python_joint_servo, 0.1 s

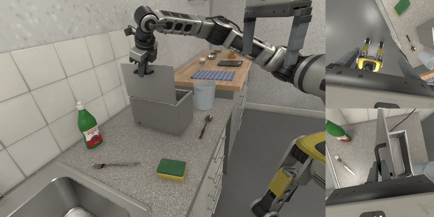R joints 126 30 -120 50 -88 100 54, 573 -395 309, 13 -44 -89, -72 -65 22, 10. L joints 153 -1 -113 66 -24 101 -120, 339 -40 402, 0 0 -100, 0 -100 0, 110. Torso joints 433. Camera 654 280 504, -18 -86 -48, -96 27 -11
right.servo_j([2.198, 0.530, -2.095, 0.873, -1.536, 1.746, 0.949])
right.gripper.move(0.010)
left.servo_j([2.677, -0.026, -1.977, 1.145, -0.423, 1.760, -2.101])
left.gripper.move(0.110)
torso.move(0.433)

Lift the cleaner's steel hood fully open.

right.servo_j([2.160, 0.468, -2.095, 0.792, -1.534, 1.751, 0.907])
right.gripper.move(0.008)
